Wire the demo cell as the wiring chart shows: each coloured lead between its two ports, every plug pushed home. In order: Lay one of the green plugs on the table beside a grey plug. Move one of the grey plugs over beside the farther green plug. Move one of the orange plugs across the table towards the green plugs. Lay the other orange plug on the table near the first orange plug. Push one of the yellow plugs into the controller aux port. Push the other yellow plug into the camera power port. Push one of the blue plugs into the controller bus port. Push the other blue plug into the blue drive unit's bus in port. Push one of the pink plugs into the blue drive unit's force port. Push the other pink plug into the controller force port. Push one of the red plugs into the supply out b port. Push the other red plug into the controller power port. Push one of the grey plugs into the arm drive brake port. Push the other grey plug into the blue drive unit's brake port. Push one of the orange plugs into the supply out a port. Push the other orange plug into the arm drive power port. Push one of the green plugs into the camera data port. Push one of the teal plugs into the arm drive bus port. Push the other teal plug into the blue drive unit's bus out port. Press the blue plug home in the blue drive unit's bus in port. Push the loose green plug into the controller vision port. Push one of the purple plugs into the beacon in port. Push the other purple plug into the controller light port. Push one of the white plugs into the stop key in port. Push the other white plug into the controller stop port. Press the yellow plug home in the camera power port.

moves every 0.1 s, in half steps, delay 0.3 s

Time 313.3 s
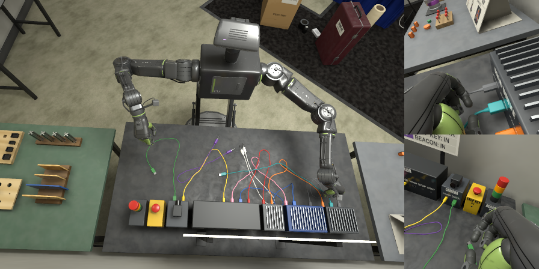C566 R456757357537593497492500400004t517533606i518561608m506544574r490540566l479539559e412740449 L682795299501594466401498490005t518467606i518438608m506456573r490460565l479461559e660738386

L371492539500544500500e513496523
L369500535500544500500e507498513
L367504534502546501500
L366504532500546500500
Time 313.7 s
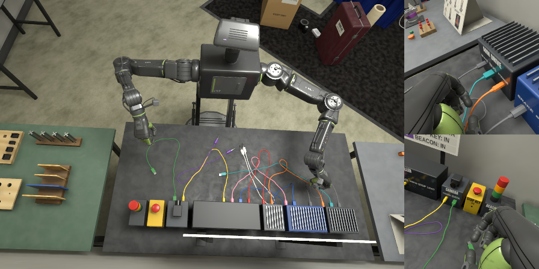C566 R456757358537593497492500400004t517533606i518561608m506544574r490540566l479539559e412740449 L659789309492594465402499518005t518468606i518438608m506457574r490460566l479461559e668733398

L364504531499546502500
L366504532499546502500e484508475
L366502532499546502500e480504467
L367502534499544502500e472510461
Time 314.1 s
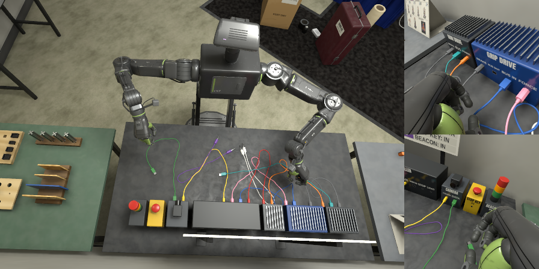C566 R456757357537593497492500400004t517533606i518561608m506544574r490540566l479539559e412740449 L630790316482593469413500549005t518468606i518439608m506457574r490460566l479461559e668734398

L367504534500544500500e467512454
L369502532499544502500e457512448
L369506532499544502500e457514448
L371510532499544502500e449516448
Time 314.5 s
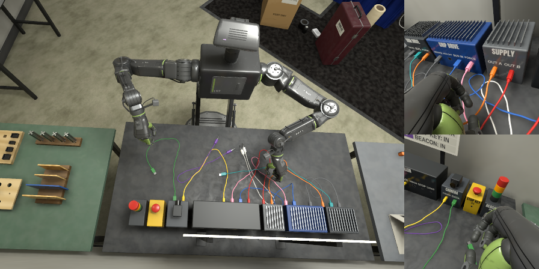C566 R456757357537593497492500400004t517533606i518561608m506544574r490540566l479539559e412740449 L600791323472593476434499575005t518468606i518439608m506457574r490460566l479461559e664736391

L377518531500544500500e441522449
L394534526499540502500e445528460
L414550522499534502500e454532472
L448560515499522502500e468534485
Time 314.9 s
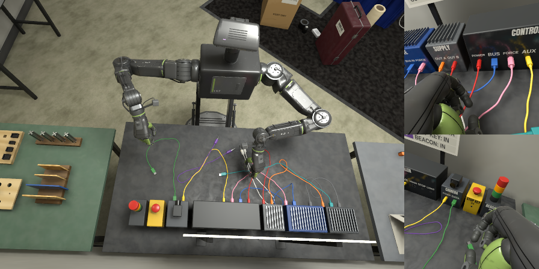C566 R455757357537593497492500400004t517533606i518561608m506544574r490540566l479539559e412740449 L571793330466593486463500593005t518468606i518439608m506457574r490460566l479461559e654739380

L475560509500510503500
L495538504
hold
hold
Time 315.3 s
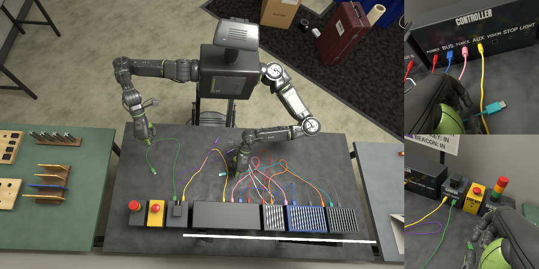C566 R455757357537593497492500400004t517533606i518561608m506544574r490540566l479539559e412740449 L555805334464593494483500599005t518468606i518439608m506457574r490460566l479461559e643746373

hold
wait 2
L503498500
L504498498
hold
